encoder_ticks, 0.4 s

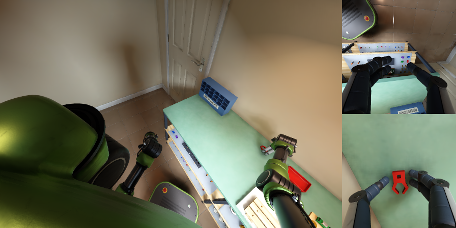R joints 19 38 43 -15 -44 -156, 700 -460 817, 0 0 -100, -81 59 0, 42, tips 0 -30 146, 12 29 147, -12 29 147. L joints -4 -35 140 -40 -71 -115, 332 280 921, 25 6 -97, 55 81 19, 32, tips 0 26 145, 12 -24 146, -12 -24 146. Torso joints 657. Base. Camera 98 35 1655, 54 28 -79, 46 -89 0
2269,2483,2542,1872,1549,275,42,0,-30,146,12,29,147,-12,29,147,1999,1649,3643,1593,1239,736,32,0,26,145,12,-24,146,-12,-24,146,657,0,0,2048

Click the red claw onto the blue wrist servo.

2268,2483,2538,1870,1553,277,27,0,-22,146,12,20,147,-12,22,147,1998,1650,3644,1593,1237,736,32,0,26,145,12,-24,146,-12,-23,146,657,0,0,2048
